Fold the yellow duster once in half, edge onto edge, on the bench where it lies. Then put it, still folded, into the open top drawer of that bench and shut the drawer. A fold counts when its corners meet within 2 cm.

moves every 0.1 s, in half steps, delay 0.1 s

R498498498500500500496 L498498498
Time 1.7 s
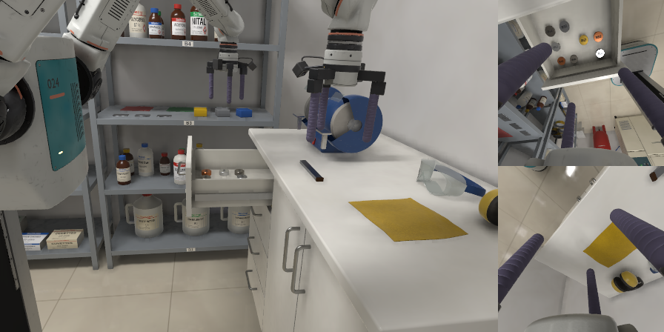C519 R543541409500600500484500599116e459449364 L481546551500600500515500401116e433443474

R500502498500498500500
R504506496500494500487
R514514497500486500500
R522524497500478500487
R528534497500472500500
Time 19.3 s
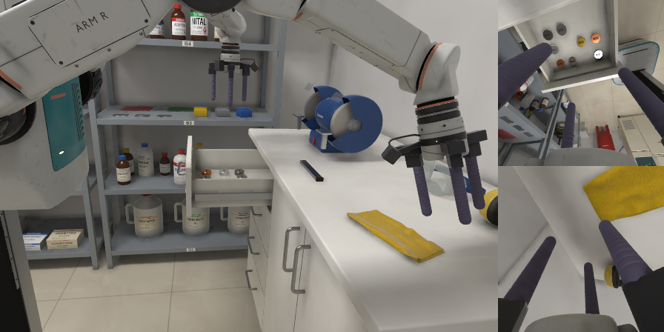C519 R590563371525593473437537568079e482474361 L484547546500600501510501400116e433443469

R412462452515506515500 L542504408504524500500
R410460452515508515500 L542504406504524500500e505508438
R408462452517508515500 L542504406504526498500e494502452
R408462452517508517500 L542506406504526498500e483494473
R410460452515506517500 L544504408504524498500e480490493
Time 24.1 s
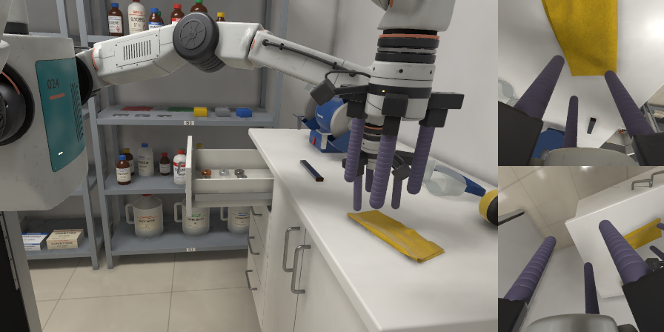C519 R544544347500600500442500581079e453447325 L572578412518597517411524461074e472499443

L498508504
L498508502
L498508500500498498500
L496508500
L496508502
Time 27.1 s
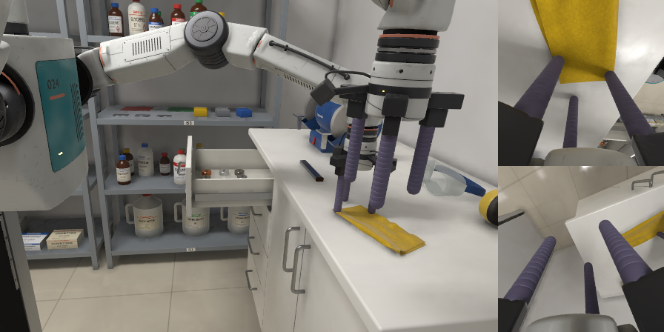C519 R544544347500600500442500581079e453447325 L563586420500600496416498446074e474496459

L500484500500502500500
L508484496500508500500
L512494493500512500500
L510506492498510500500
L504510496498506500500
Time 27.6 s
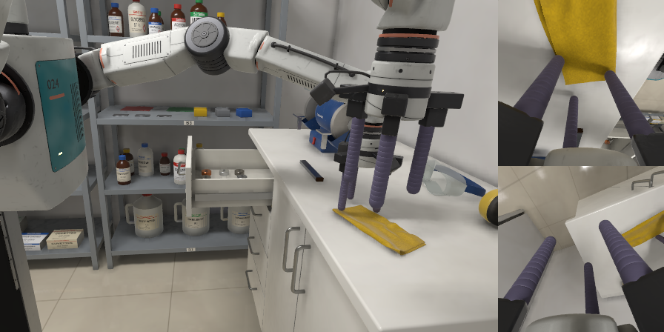C519 R544544347500600500442500581079e453447325 L565584418500600496412498452074e475500457

L500508502500502500500
L496504504
hold
hold
L496500502
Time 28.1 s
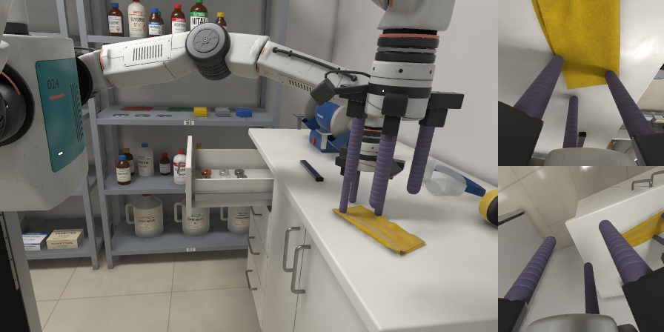C519 R544544347500600500442500581079e453447325 L566586418500600496412498453074e476503456

hold
L496502502500500500497
hold
L496504500498500500490
L494506498
L494506494498500500491
L494506490
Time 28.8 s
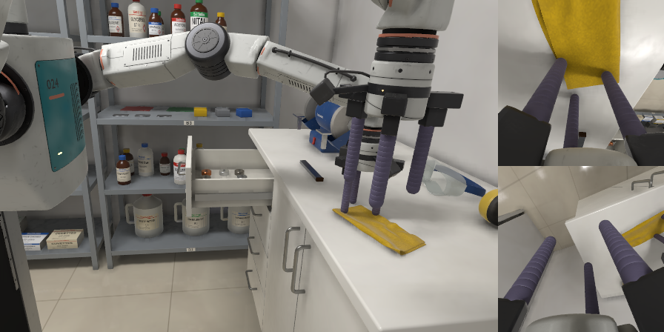C519 R544544347500600500442500581079e453447325 L566586418500600496412498453062e476503456

L497506486496500500490
L497506484
R498498502 L495506484496500500490
L495506484
L495506486494500502490
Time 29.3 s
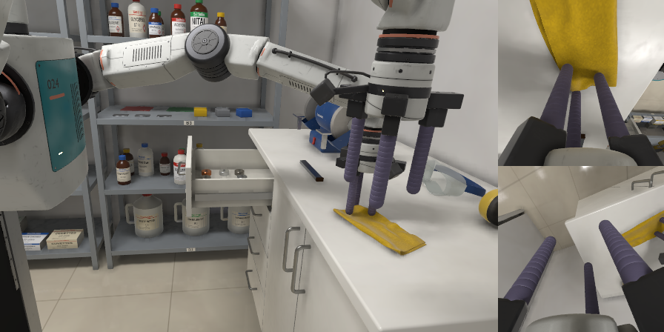C519 R544544347500600500442500581079e453447325 L566586416500600495412498453040e476504454

L495506486
L493506486494502500490
R498498500 L493508484496502500490
L493508484498500502490
L495508482
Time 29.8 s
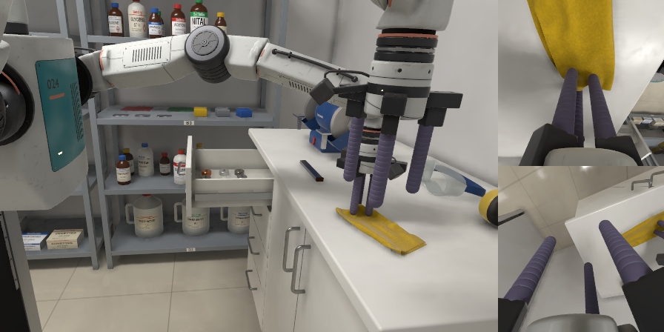C519 R544544348500600500442500581079e453447325 L566586414500600493412497453018e476504454

L493508484496502500492
L493508484496502500493
L493508488498500500495
L492508490498500500495
L494506492498500502495
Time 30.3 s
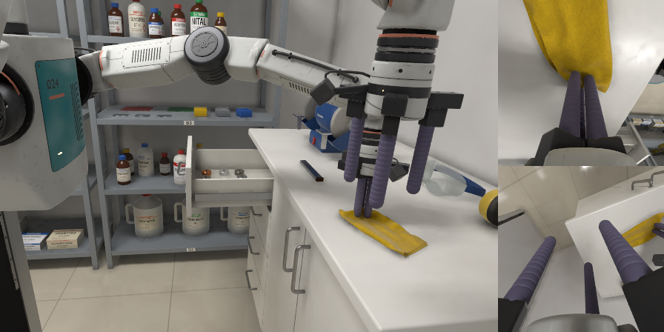C519 R544544347500600500442500581079e453447325 L566586411500600492412497453009e476505452

hold
R498498500
L494506498500502500500
hold
hold
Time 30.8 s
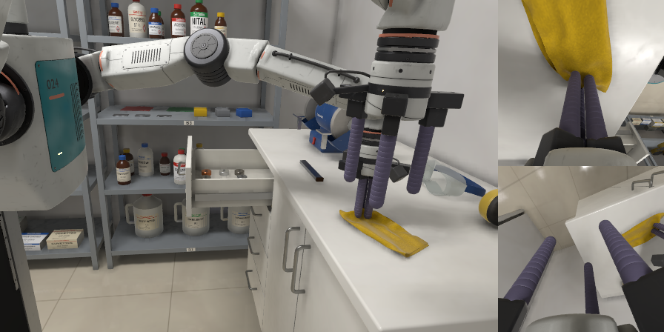C519 R544544347500600500442500581079e453447325 L566586410499600492412496453009e476506451

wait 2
R498498502
hold
L496498502500500500500
L496498500
L494496498
L494486498504500500500
L496474498506500498500
L498468498506500498500
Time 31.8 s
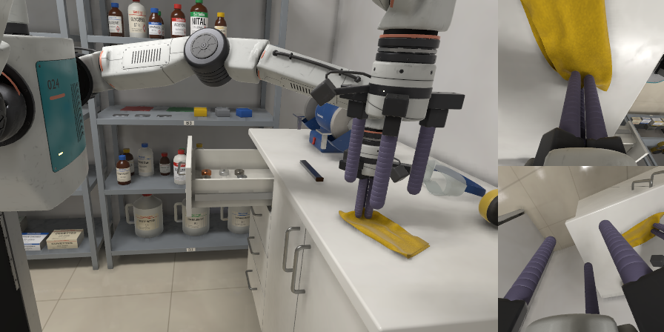C519 R544544347500600500442500581079e453447325 L566584409499600494412496453009e475506449

L498462496506500498500
L494458496506500500500
L490452496504500500500
L486444493502500500500
L482436495
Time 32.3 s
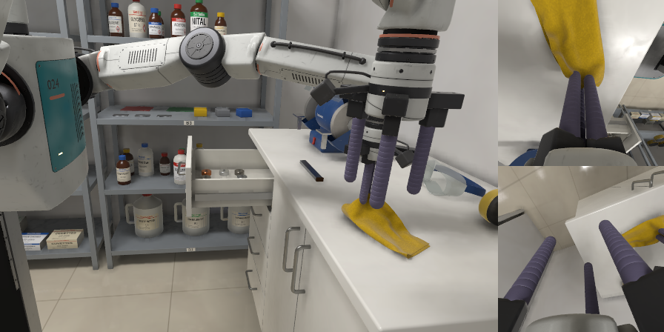C519 R545544347500600500442500581079e453447325 L566573407500600499412499453009e474504444

L476434499
L470432507
L461430518
L457432524
L457436526
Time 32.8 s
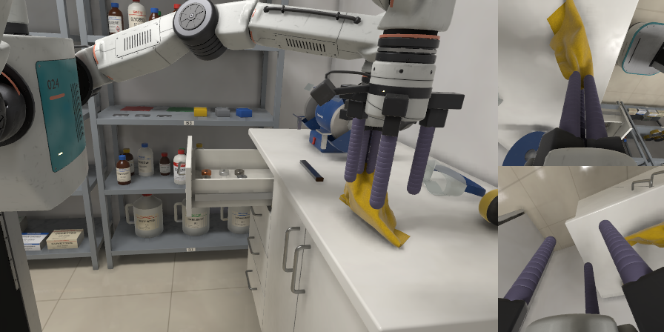C519 R544544347500600500442500581079e453447325 L560554409501600499412500453009e468483452

L461444522
L473460517
L483476511
L490490506
hold
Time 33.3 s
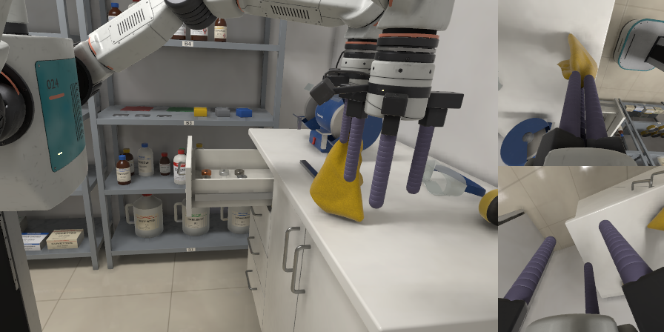C519 R544544347500600500442500581079e453447325 L553543413500600499412500453009e464473457

hold
hold
hold
L498498504
hold
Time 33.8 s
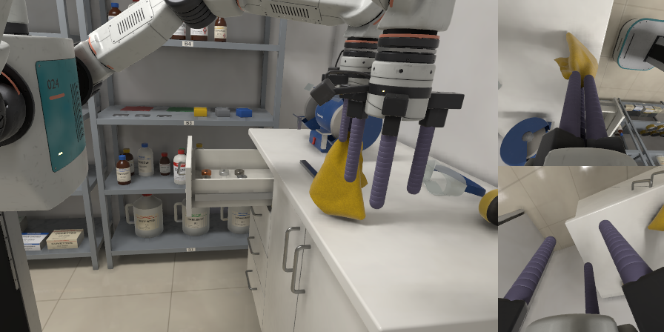C519 R544544347500600500442500581079e453447325 L552543413500600499412499453009e464473457

hold
hold
hold
hold
hold
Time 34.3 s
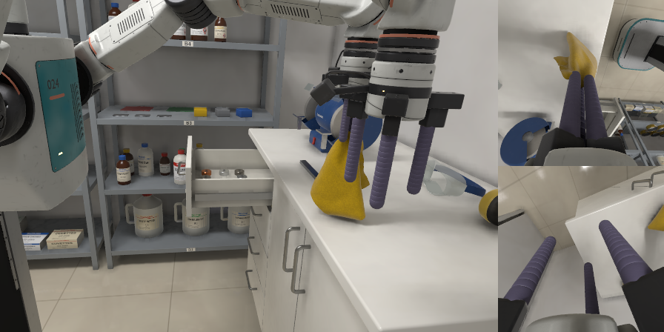C519 R544544347500600500442500581079e453447325 L553543413500600499412499453009e464474457

hold
hold
hold
hold
hold
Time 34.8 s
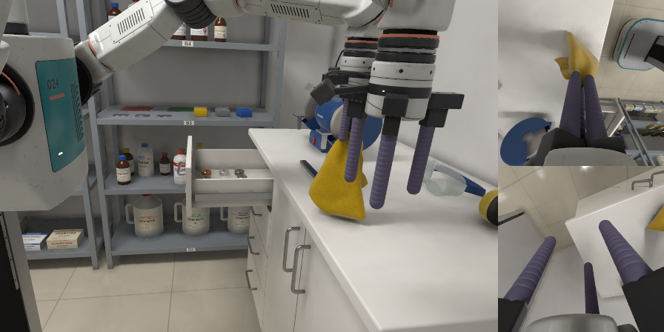C519 R544544347500600500442500581079e453447325 L553543413500600499412499453009e464474457

hold
hold
hold
hold
hold
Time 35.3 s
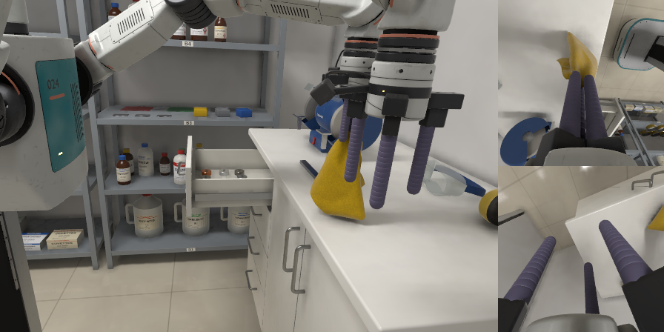C519 R544544347500600500442500581079e453447325 L553543413500600499412499453009e464474457

hold
hold
hold
hold
hold
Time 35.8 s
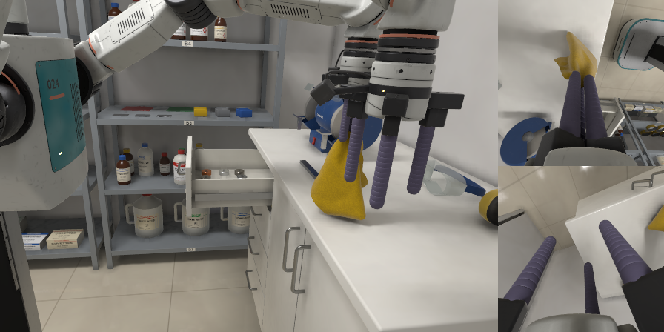C519 R544544347500600500442500581079e453447325 L553543413500600499412499453009e464474457

hold
hold
hold
R498498506502496500500 L496494502500502500500
R497498514506492498496 L494490504500504500500
R499498522512486497500 L492482506500506500500
